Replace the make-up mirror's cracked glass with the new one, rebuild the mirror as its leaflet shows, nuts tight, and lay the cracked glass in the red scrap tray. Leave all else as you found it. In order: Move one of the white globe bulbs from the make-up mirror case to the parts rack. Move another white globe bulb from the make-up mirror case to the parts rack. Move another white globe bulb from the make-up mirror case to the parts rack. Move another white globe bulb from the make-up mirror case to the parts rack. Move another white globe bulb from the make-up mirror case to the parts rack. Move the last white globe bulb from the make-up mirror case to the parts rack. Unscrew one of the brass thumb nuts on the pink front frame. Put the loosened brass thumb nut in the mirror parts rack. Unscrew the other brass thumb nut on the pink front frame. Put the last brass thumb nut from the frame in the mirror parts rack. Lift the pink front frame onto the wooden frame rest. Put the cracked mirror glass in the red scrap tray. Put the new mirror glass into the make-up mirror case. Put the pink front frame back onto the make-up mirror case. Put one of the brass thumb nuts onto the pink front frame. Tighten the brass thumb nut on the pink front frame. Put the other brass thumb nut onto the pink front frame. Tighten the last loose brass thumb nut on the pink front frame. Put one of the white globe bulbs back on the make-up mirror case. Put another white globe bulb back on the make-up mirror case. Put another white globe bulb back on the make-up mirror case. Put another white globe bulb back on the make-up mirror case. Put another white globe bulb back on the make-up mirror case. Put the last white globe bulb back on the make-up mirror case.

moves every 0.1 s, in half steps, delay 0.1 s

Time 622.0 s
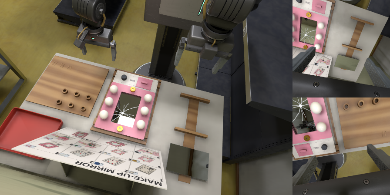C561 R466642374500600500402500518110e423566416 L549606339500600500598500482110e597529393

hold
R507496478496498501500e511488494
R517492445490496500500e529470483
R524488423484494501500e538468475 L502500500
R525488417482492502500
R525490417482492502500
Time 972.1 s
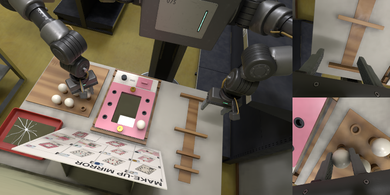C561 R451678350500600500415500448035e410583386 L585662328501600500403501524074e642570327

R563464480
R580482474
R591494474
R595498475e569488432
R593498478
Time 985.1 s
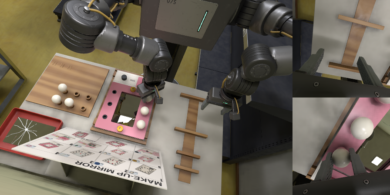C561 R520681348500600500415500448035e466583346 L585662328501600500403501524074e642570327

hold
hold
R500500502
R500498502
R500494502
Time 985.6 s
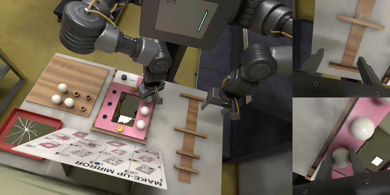C561 R520681348500600500415500448035e466583346 L585662328501600500403501524074e642570327

R500492502
hold
hold
hold
R500502500
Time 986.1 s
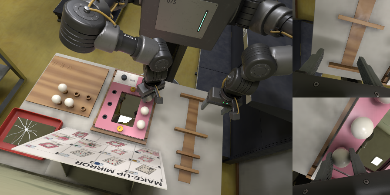C561 R520680348500600500415500448035e466582346 L585662328501600500403501524074e642570327

R500504500
R500506500
R500506500
R500506500
R500508500
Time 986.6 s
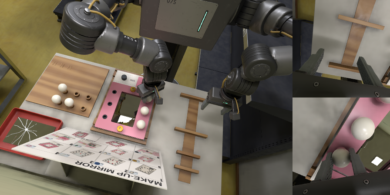C561 R520681348500600500415500448035e466583345 L585662328501600500403501524074e642570327

hold
hold
R500504500
R500500500
R500498500
R500494502
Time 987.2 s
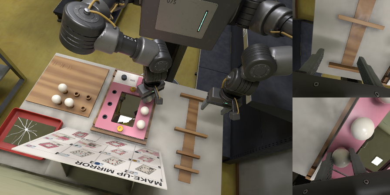C561 R520681348500600500415500448035e466583346 L585662328501600500403501524074e642570327

hold
hold
R500496500
hold
hold
R500498500
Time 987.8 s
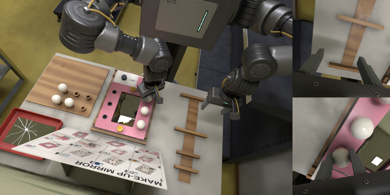C561 R520680348500600500415500448035e466582346 L585662328501600500403501524074e642570327

R500496500
R500494500
R500494500
R500498500
R500502500
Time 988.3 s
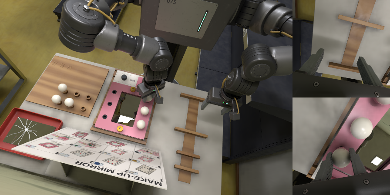C561 R520679348500600500415500448035e466582346 L585662328501600500403501524074e642570327

R500506500
R500506500
R500506500
R500504500
R500504500
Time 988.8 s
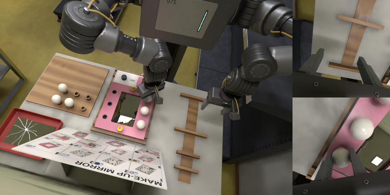C561 R520681348500600500415500448035e466583346 L585662328501600500403501524074e642570327

R500504502
R500504502
R500504500
R500506500
hold
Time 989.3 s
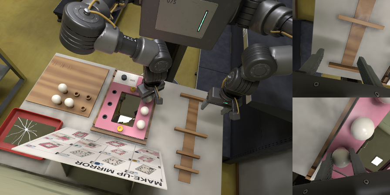C561 R520681348500600500415500448035e466583345 L585662328501600500403501524074e642570327

R500508500
Re502500500
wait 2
R500506500
R500504500
R500502500
R500498500
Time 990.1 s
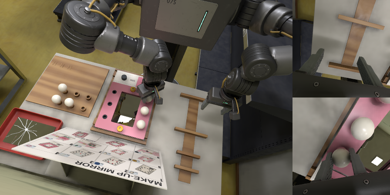C561 R520681348500600500414500448035e466583346 L585662328501600500403501524074e642570327

hold
hold
R500496500
hold
hold
R500494500
hold
hold
R500496500500498500521
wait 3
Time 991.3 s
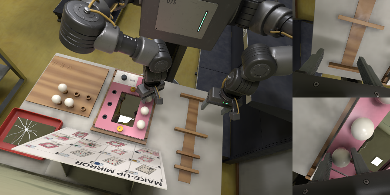C561 R520681348500600500415500448056e466582346 L585662328501600500403501524074e642570327

hold
hold
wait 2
R500478500
R496456501
R482452500
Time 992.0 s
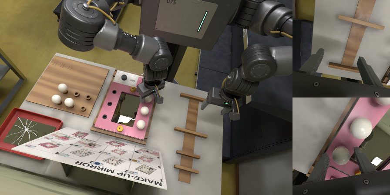C561 R519676348500600500415500447056e465579347 L585662328501600500403501524074e642570327

R463458498
R438474495
R418492491e425490533
R410500491
R410498491
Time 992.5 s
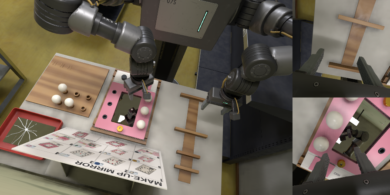C561 R502670346500600500415500447056e448574355 L585662328501600500403501524074e642570327

R408500491
R410502491
R410504491e434504547
R412502492
R412502492
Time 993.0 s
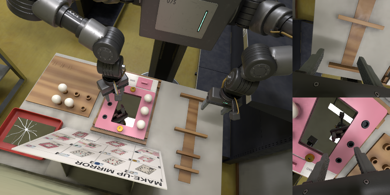C561 R477671343500600500415500447056e428576368 L585662328501600500403501524074e642570327

R413502494
R410502493
R410502491e457506548
R412502490
R414498488
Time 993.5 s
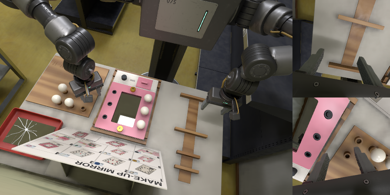C561 R453671341501600500415501447056e414579382 L585662328501600500403501524074e642570327

R414498488
R416502490
R431516492
R452532496e491514508
R475542497
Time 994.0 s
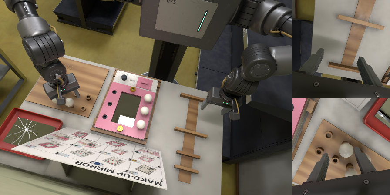C561 R434675339501600500415501447056e408582389 L585662328501600500403501524074e642570327

R491542498
R500538500
R500530502
R500516502
hold
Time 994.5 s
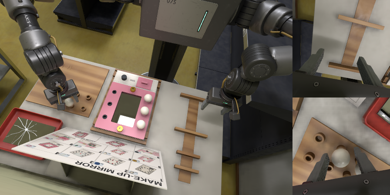C561 R432683339500600500415500447056e408587387 L585662328501600500403501524074e642570327

hold
hold
R500500500
R500500500500500500494
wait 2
R500500500500500500494
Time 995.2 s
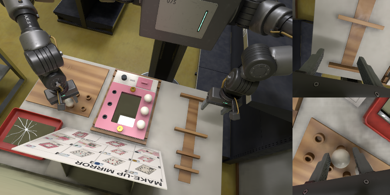C561 R432683339500600500415500447050e408587387 L585662328501600500403501524074e642570327

hold
R500500502500500500494
hold
R500500500500500500494
hold
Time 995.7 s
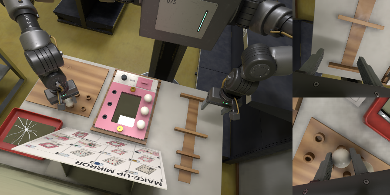C561 R432684339500600500415500447035e408587388 L585662328501600500403501524074e642570327

R502500500500500500494
hold
R500500500
hold
hold
R500480500
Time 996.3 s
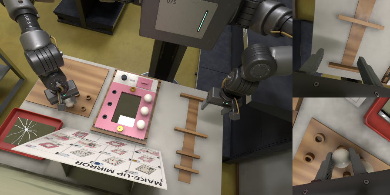C561 R433684339500600500415500447035e408587387 L585662328501600500403501524074e642570327

R502460500
R516448497
R533450491
R555462482e528470469
R575480476
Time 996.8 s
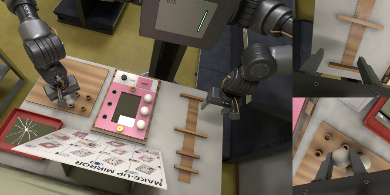C561 R439672337500600500415500447035e411581386 L585662328501600500403501524074e642570327

R584492472
R584498472
R580498472
R576498475e549492451
R569498477
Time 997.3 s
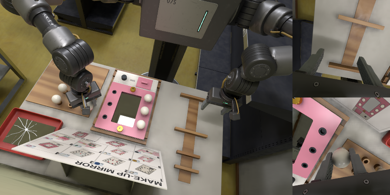C561 R461671329500600500415500447035e424578371 L585662328501600500403501524074e642570327

R559500479
R546510484
R530520489
R515526495
R503526497
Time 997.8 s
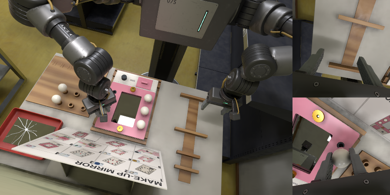C561 R472675325500600500415500448035e431581363 L585662328501600500403501524074e642570327

R500516500
hold
hold
hold
R500502498
R500504498
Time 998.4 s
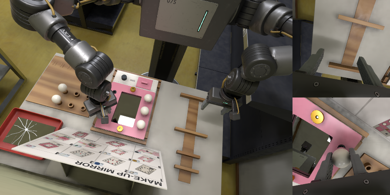C561 R472677325500600500415500447035e431582363 L585662328501600500403501524074e642570327

R500508500
R500510500
R500512500
R500512500
R500512500
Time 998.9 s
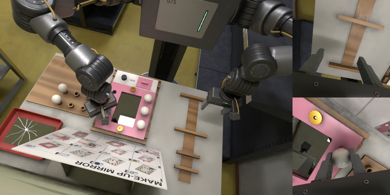C561 R472680325500600500415500447035e431584362 L585662328501600500403501524074e642570327

R500510500
R500506500
R500506500e504498499
R500508502
R500508502
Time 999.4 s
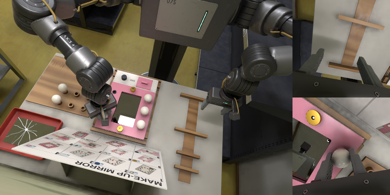C561 R472681325500600500415500447035e432585362 L585662328501600500403501524074e642570327

hold
hold
R500506500
R500504500
R500502500
R500500500
hold
R500498500
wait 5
R500498500500500500521
hold
hold
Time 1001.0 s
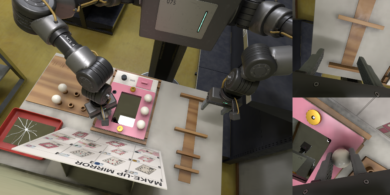C561 R472681325500600500415500448035e432585362 L585662328501600500403501524074e642570327

hold
hold
hold
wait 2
R500478500
R498458500
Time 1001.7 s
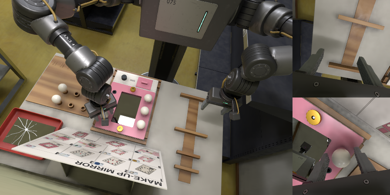C561 R472681325500600500415500448056e431584362 L585662328501600500403501524074e642570327

R487452505
R470458513
R445472518
R424488525e451490547
R414498529
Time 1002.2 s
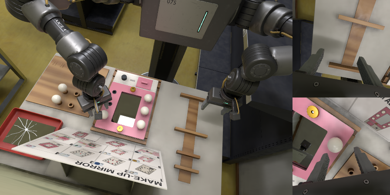C561 R463670328500600500415500448056e423578371 L585662328501600500403501524074e642570327

R414498527
R414500529
R416498528
R416500528e465502555
R416500526
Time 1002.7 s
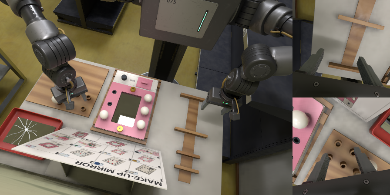C561 R440670336500600500415500447056e411580387 L585662328501600500403501524074e642570327

R420500528
R424504529
R437518522
R456532514
R477542505
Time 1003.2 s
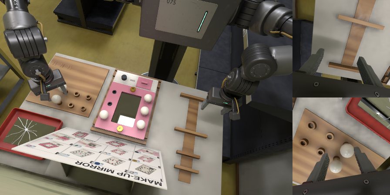C561 R420673342500600500415500447056e404584397 L585662328501600500403501524074e642570327

R492544500e498516492
R500538498
R502528500
R500516500
R500504500e498510500
